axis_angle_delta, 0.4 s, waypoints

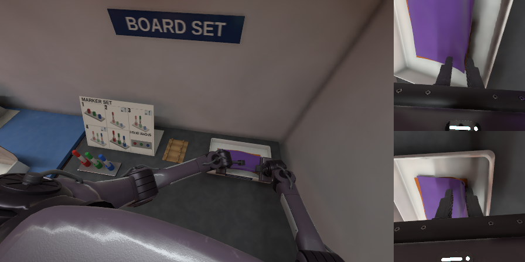R 597 -140 834, 37 7 -93, -91 -18 -37, 22. L 558 62 834, 37 7 -93, -91 -18 -37, 22. Base. Camera 127 27 1650, 57 23 -79, 37 -93 0

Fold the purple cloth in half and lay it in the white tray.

right position: -1.9 -0.7 5.0; rotation: -0.10 -0.99 0.06 0.1; gripper: 4.0
left position: -1.9 -0.7 5.0; rotation: -0.07 -0.99 0.09 0.1; gripper: 4.0
base: 0.0 0.0 0.0
